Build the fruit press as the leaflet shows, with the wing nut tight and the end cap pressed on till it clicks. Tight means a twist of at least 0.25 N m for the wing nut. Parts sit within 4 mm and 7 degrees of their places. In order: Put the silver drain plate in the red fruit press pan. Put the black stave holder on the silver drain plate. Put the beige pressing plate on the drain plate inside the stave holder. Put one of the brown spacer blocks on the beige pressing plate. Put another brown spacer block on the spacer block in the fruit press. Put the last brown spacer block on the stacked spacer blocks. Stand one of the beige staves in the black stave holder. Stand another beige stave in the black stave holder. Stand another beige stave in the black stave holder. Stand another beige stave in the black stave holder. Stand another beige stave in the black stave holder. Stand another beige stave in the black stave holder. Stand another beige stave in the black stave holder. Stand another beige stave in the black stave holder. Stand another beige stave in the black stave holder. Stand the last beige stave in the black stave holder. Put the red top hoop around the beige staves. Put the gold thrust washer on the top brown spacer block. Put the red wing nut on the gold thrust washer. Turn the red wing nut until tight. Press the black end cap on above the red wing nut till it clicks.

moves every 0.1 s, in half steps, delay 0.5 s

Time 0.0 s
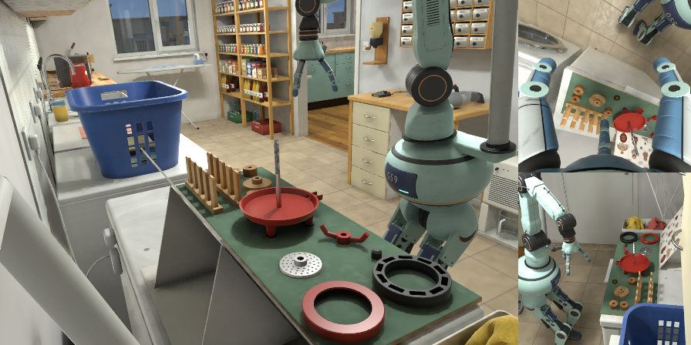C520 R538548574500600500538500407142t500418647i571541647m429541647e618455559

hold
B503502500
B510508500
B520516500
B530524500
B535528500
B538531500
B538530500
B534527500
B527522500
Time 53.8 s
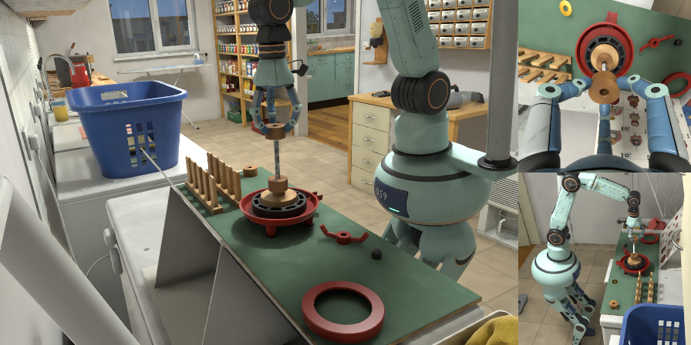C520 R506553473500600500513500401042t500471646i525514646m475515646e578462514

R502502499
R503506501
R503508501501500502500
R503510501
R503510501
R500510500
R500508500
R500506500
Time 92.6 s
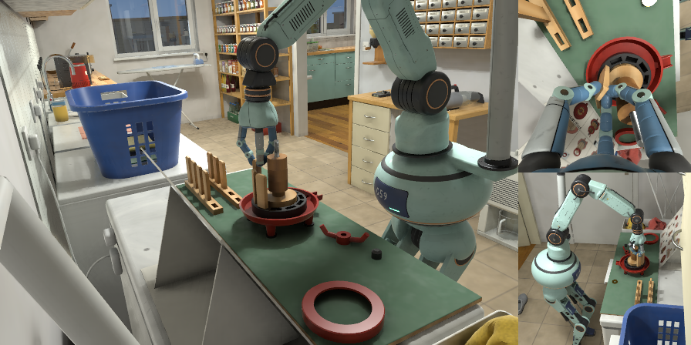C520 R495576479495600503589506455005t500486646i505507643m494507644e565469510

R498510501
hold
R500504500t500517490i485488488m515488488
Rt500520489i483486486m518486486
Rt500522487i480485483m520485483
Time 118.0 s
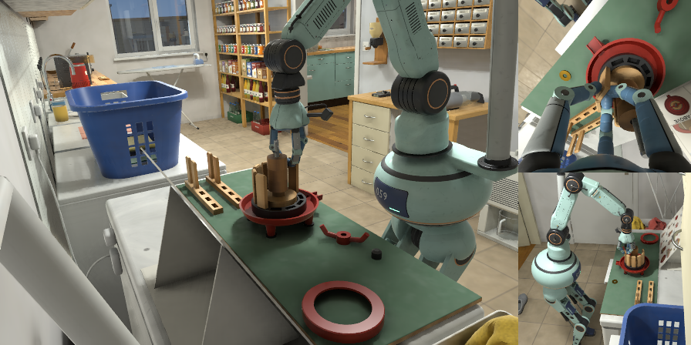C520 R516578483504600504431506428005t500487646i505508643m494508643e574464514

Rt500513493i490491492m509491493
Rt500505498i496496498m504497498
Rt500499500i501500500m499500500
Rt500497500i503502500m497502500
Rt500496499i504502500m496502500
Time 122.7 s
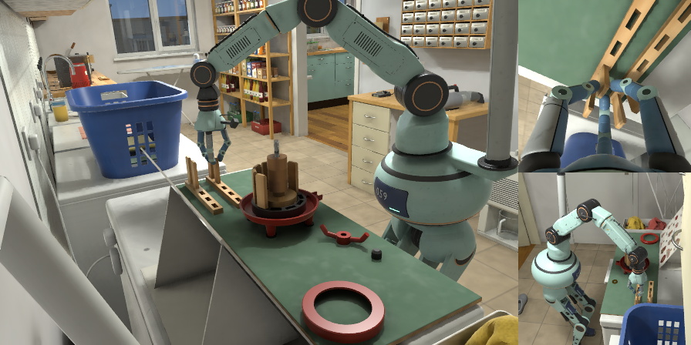C520 R461591536500600500411500455018t500484647i515509647m486508647e538489531

R557448460500506500500i481485484m520483483
R587462438500508500500t500526484i479485482m521484481
R602474426500512500500t500524485
R607480423499514498500i479485483
R611482422499514498500
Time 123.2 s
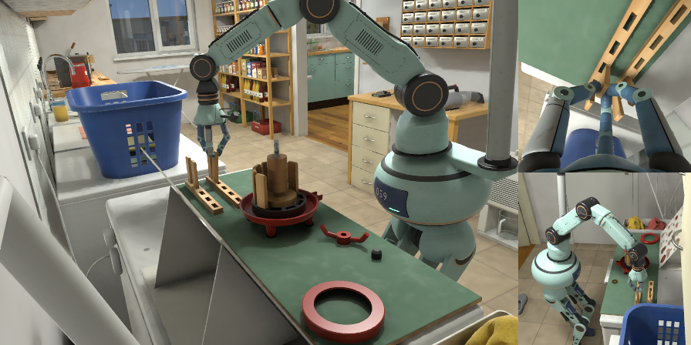C520 R461586536500600500411500455006t500486647i507506644m494507644e540487531

R609484423499514498500t500524486
R611484422499516498500
R609482421499516498500
R605480418499514498500
R599476412499514496500
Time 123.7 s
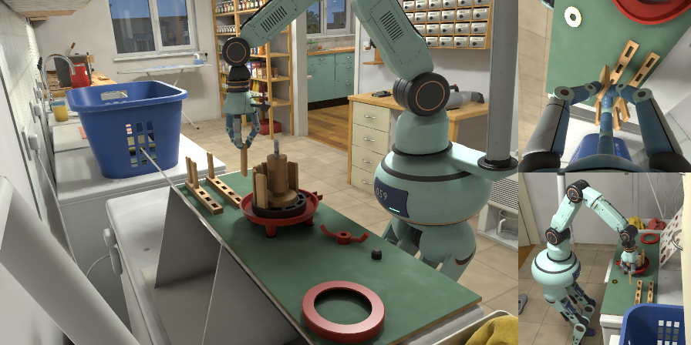C520 R487576517499600500406499465004t500487646i507507643m496507643e559470524

R590470407499514496500
R566474412499510498500
R534488422
R495506444
R462520468
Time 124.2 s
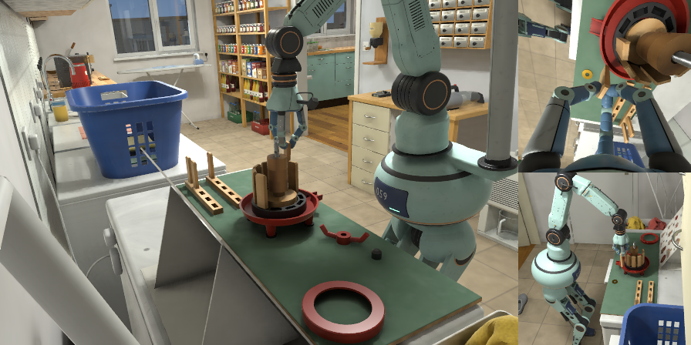C520 R513571498499600500403499477004t500487646i507507643m496507643e582459521

R454530486
R469534497
R487528499
R496514500
hold
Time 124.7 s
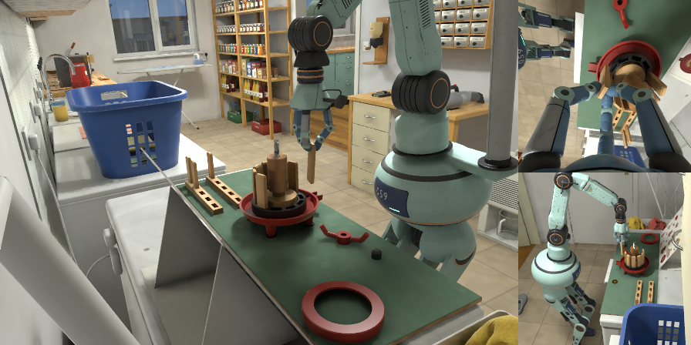C520 R526568476499600501401500484004t500487646i507507643m496507643e587458519

hold
hold
hold
hold
hold
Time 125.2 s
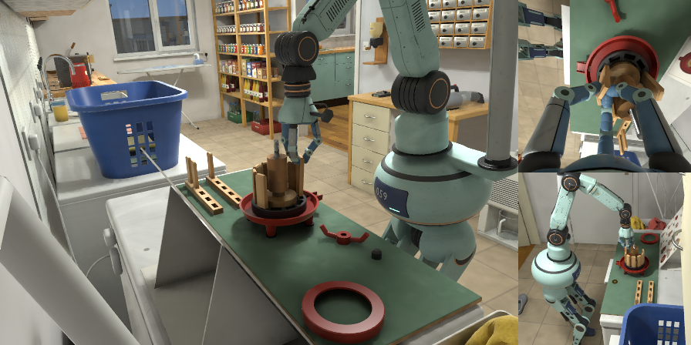C520 R520574475500600500401500484004t500487646i507507643m496507643e579462514

R500502500499504496500
R497504503497508493500
R496508506497508493500
R498512505498504494500
R501514502
R500512500
R500510500
R500510500
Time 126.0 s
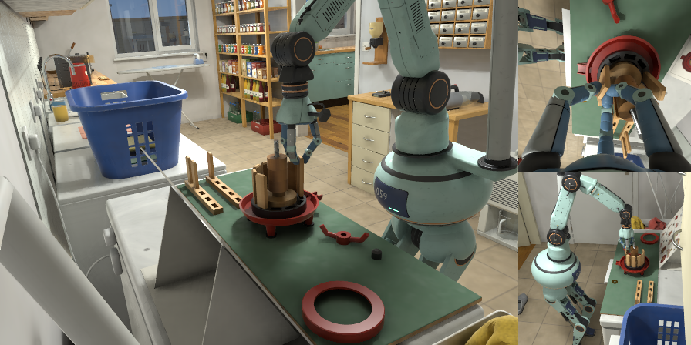C520 R519575476503600499401503488004t500487646i507507643m496507643e578462514

R500512500
R500512500
R500510500
R500506500
hold
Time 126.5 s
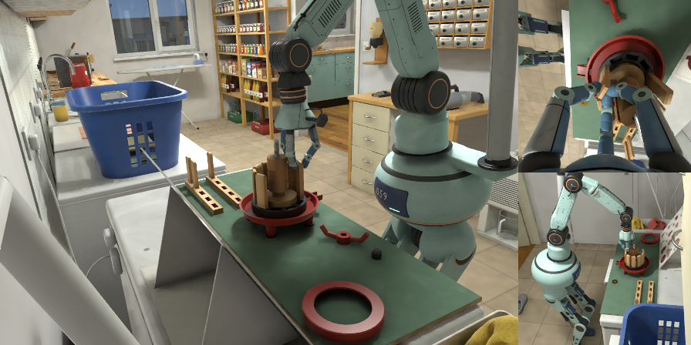C520 R519578476505600498401505488004t500487646i507507643m496507643e576463513

hold
Rt500514493i488491492m512490491
Rt500501499i499499499m501499499
Rt500498500i502501500m498501500
Rt500496500i503502500m497502500
Rt500494500i506503501m492503501
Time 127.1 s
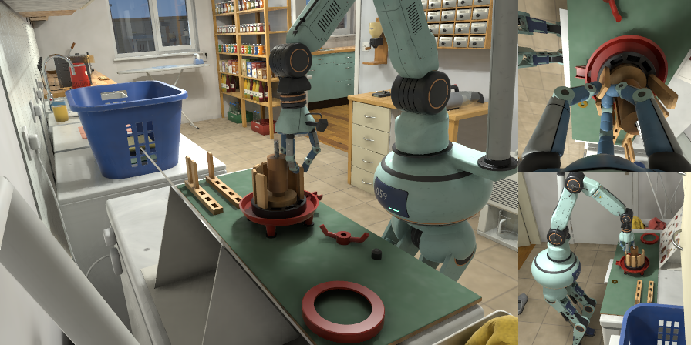C520 R519580476505600498401505488005t500487646i507507643m496507643e575464512

Rt500493500i507502502m490503502
Rt500496500i507502502m490502502
Ri506501502m493501502
R500486500
R501458502m497500501
R497430510
R491408527501496502500
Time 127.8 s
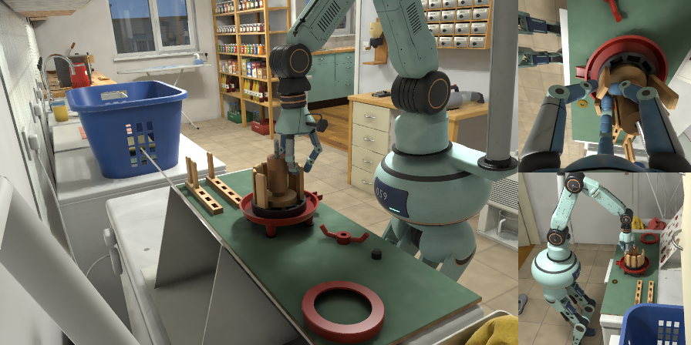C520 R519581476505600498401505488018t500479646i513510644m489510645e574464512

R470418548503492501500
R436458572502490499500
R405492582502488499500
R390500580501486502500
R388500570501486504500
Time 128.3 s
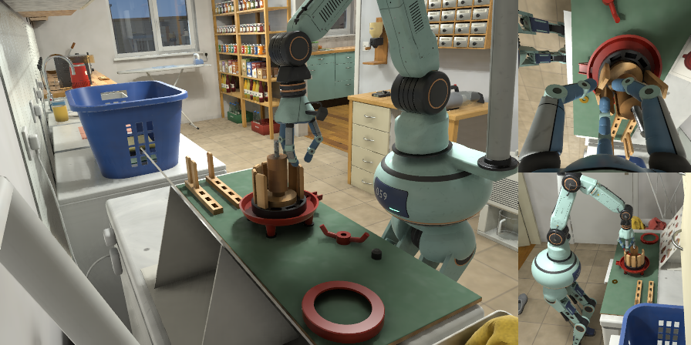C520 R519572477505600498401504488027t500478646i518511646m482511647e579461515

R387500568501484504500
R385504569501484504500
R383506569501486504500
R383504569501486504500
R382504572501484504500
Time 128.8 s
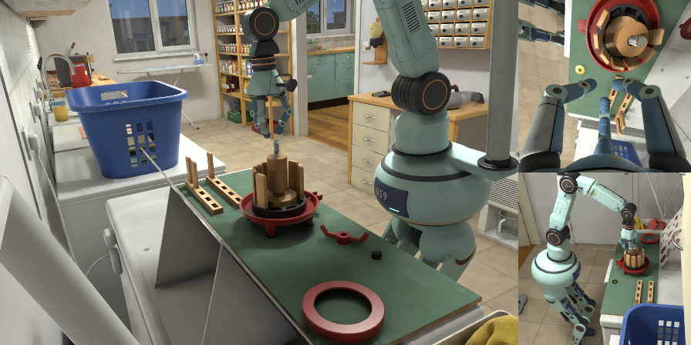C520 R500561495504600498402504478027t500478646i518511646m481511647e574463519

R390520569501486504500
R397548562501488504500
R423574545501490504500
R458590525501492504500
R485584510
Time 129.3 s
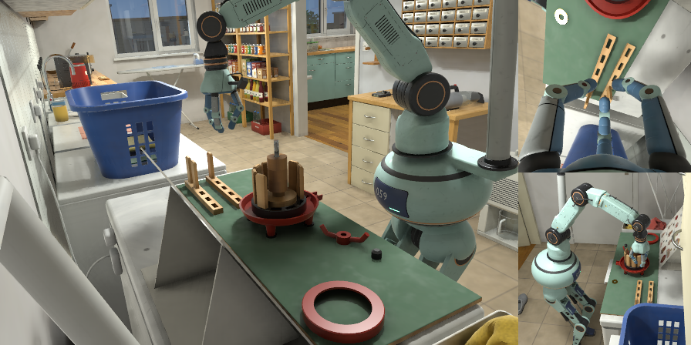C520 R469560514502600499406502465027t500478646i518511646m481511647e551476523

R498564501501498502500
R500542500
R500520500
hold
hold
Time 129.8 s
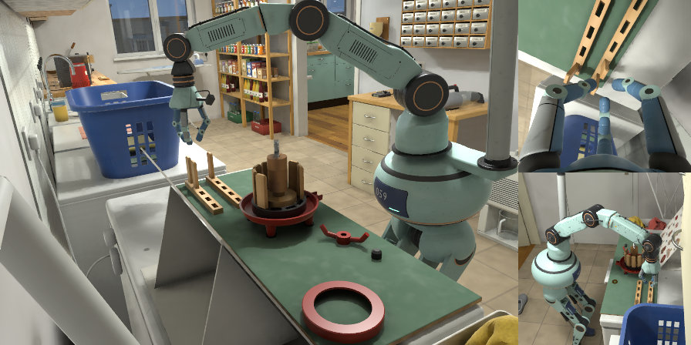C520 R446575528501600500411501455027t500478646i518511646m481511647e531498528

hold
hold
R497516499
R495530498500502500500
R495532498
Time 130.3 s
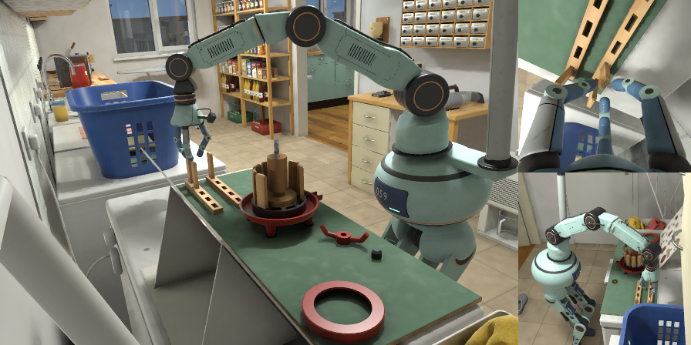C520 R446584529500600500411500454027t500478646i518511646m481511647e530500528

R497526499
R500514500
hold
hold
Rt500505500i496498500m504497500
hold
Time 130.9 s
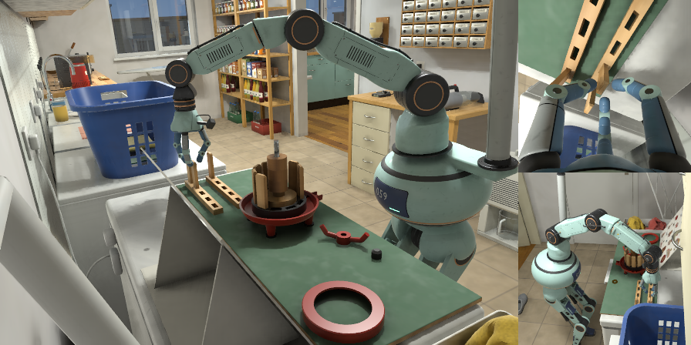C520 R445589528500600500411500455027t500478646i518511646m481511647e528503528

Rt500505500i496498500m505497500
Rt500505500i496498500m505498500
Rt500505500i496498500m505498500
Rt500501500i496497500m503499500
R499486498t500504498i495496497m506496497
R499460498t500514493i485490490m516489489
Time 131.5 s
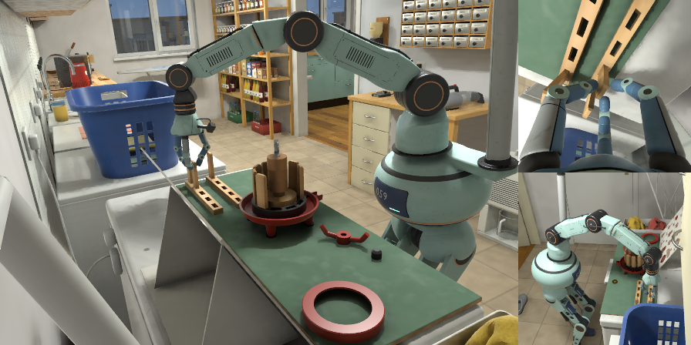C520 R445591528500600500411500455021t500481647i516509647m483509647e528503528

R507428491500502500500t500523487i477485482m525484481
R521404481500506500500t500525484i478485481m522484481
R541400467500512500500t500526484i478485482m519484484
R564416449500518500500t500524486m521484482
R578434437500522500500
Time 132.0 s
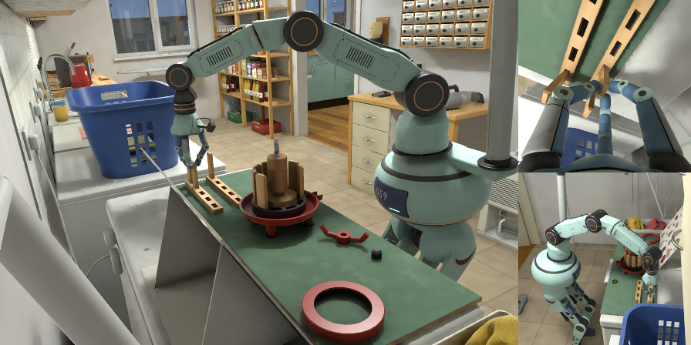C520 R445590528500600500411500455013t500484647i511507647m488508647e528503528

R586440430499526498500
R589444426499528498500
R589446426499530498500
R589448426499530498500
R589446424499528498500
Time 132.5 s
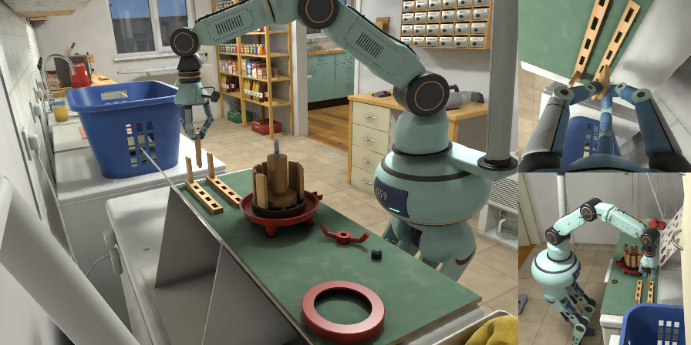C520 R453567521499600500407499463004t500486646i506507643m495507643e539488525

R589446424499528498500
R593446420499530498500
R594446422499530496500
R591446426499528496500
R590456424499530498500
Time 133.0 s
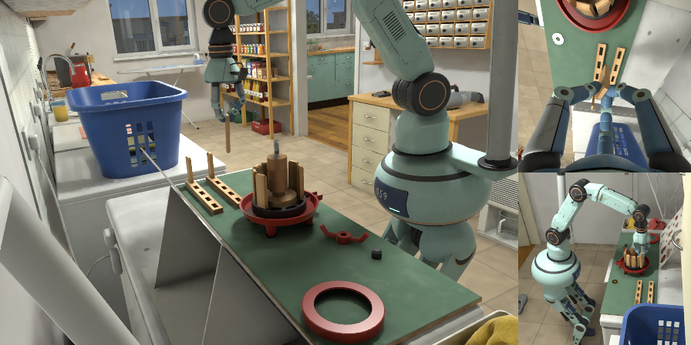C520 R478551501499600500401499489004t500486646i506507643m495507643e561469519

R591478426499530498500
R578518435499528498500
R547574460499526498500
R517610483497522499500
R504622494497518499500
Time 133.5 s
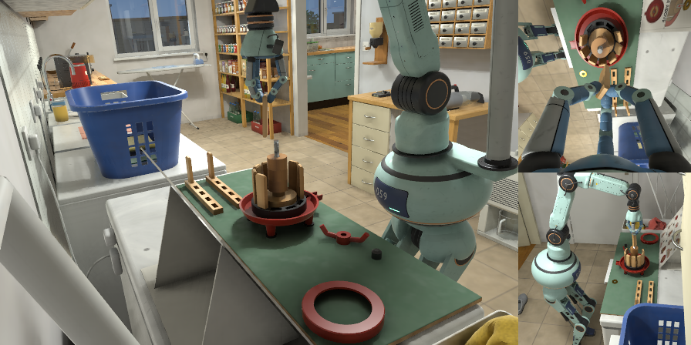C520 R503536480499600500401499516004t500487646i506507643m495507643e581460518

R499614498499510498500
R496600501
R495580504498502501500
R495558504
R496534501
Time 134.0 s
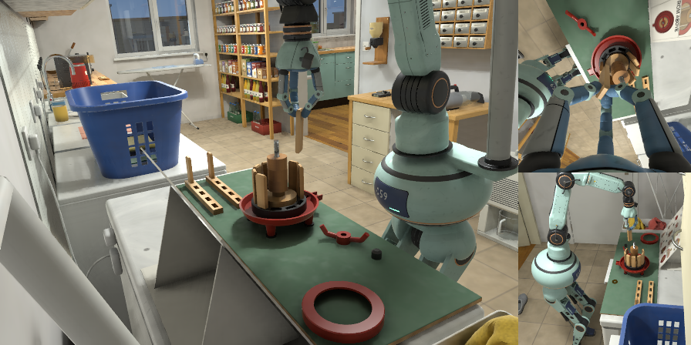C520 R519548466499600500409499541004t500487646i506506643m495507643e586459517

R498512501
hold
R500500500
hold
hold
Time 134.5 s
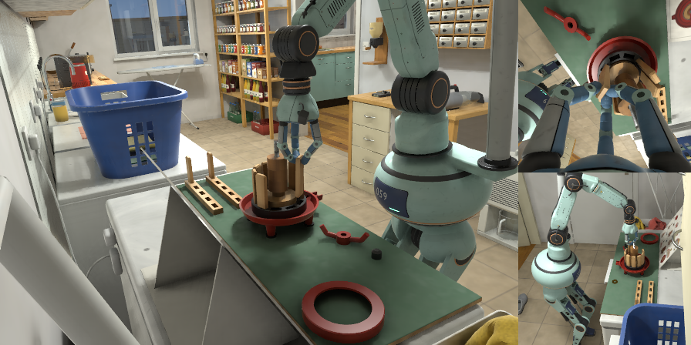C520 R519571467500600500411500545004t500487646i506506643m495507643e577463511

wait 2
R501502502499500498500
R500506506498500494500
R498508507497500493500
R500510504
R500510500
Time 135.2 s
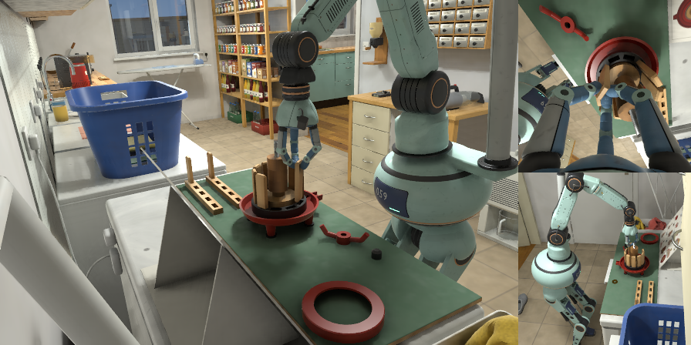C520 R518574467500600500411500545004t500487646i506506643m495507643e576463510

R502512499
R500512500
R500512500
R500512500
R500510500
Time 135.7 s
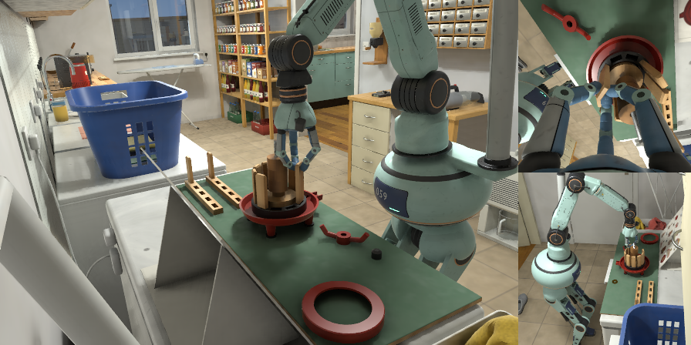C520 R518576468504600498411504545004t500487646i506507643m495507643e575464510

R500510500
hold
hold
Rt500520488i482486485m518486485
Rt500509496i492494495m508494495
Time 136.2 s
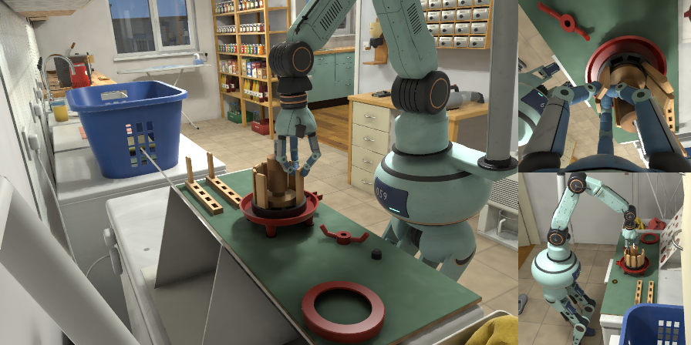C520 R518579468504600498411504545004t500487646i506507643m495507643e573465509

Rt500499500i501500500m499500500
Rt500497500i502501500m498501500
Rt500496500i504502500m496502500
Rt500494500i507503501m492503501
Rt500494500i509503502m491503502
Rt500497500i508502502m491502502
hold
R498476501i503501501
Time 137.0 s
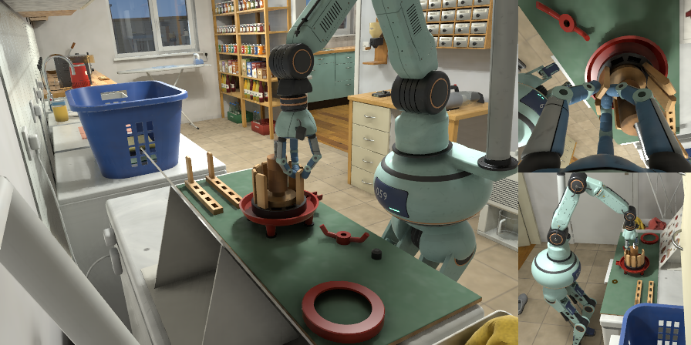C520 R518580468504600498411504545008t500484647i507507644m494508644e573465509

R498446501m498500501
R497414503500496500500
R495392509500490500500
R473400536500482500500i501500500
R447426568501474502500
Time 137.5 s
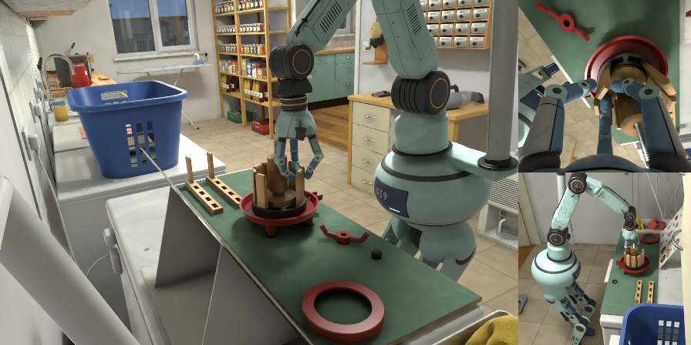C520 R518580468504600498411504545025t500478647i517510646m483511646e573465509

R428468591503470501500
R419502600503466501500
R418522603502466499500
R417526606503466501500
R417528606501464502500
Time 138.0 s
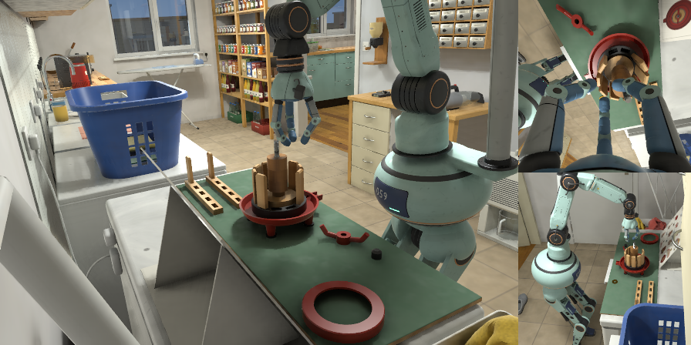C520 R516558471503600498408504538027t500478647i518511646m481511647e581461515

R420526602501466502500
R419526600501466504500
R419526600501466504500
R418526603501466504500
R416528604501466504500
